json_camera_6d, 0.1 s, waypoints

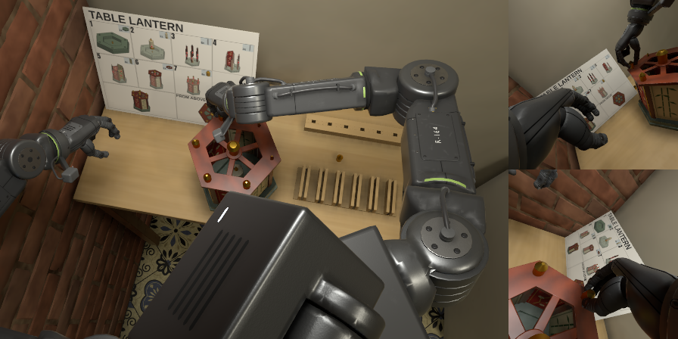R -73 -123 930, 1 33 94, -64 -73 26, 10, tips 12 26 105, 20 47 105, 5 48 105, -9 34 54, -18 33 48. L -306 -54 876, 27 28 92, -37 92 -17, 30, tips 13 -17 105, 20 -60 106, 5 -60 105, -8 -34 56, -18 -33 50. Base. Camera 1063, 0 -34 -94
{"right": {"position": [-0.073, -0.123, 0.930], "rotation": [-0.771, 0.603, -0.207, -0.637, -0.726, 0.259], "gripper": 0.010, "thumb": [0.012, 0.026, 0.105], "index": [0.020, 0.047, 0.105], "middle": [0.005, 0.048, 0.105], "ring": [-0.009, 0.034, 0.054], "little": [-0.018, 0.033, 0.048]}, "left": {"position": [-0.306, -0.054, 0.876], "rotation": [0.891, 0.290, -0.350, -0.365, 0.915, -0.169], "gripper": 0.030, "thumb": [0.013, -0.017, 0.105], "index": [0.020, -0.060, 0.106], "middle": [0.005, -0.060, 0.105], "ring": [-0.008, -0.034, 0.056], "little": [-0.018, -0.033, 0.050]}, "base": [0.000, 0.000, 0.000]}

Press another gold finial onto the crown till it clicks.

{"right": {"position": [-0.073, -0.120, 0.937], "rotation": [-0.772, 0.600, -0.208, -0.635, -0.728, 0.258], "gripper": 0.000, "thumb": [0.014, 0.037, 0.101], "index": [0.019, 0.042, 0.104], "middle": [0.005, 0.043, 0.103], "ring": [-0.009, 0.034, 0.052], "little": [-0.018, 0.034, 0.046]}, "left": {"position": [-0.306, -0.055, 0.876], "rotation": [0.891, 0.291, -0.350, -0.365, 0.915, -0.169], "gripper": 0.030, "thumb": [0.013, -0.017, 0.105], "index": [0.020, -0.060, 0.106], "middle": [0.005, -0.061, 0.105], "ring": [-0.008, -0.034, 0.056], "little": [-0.018, -0.033, 0.050]}, "base": [0.000, 0.000, 0.001]}
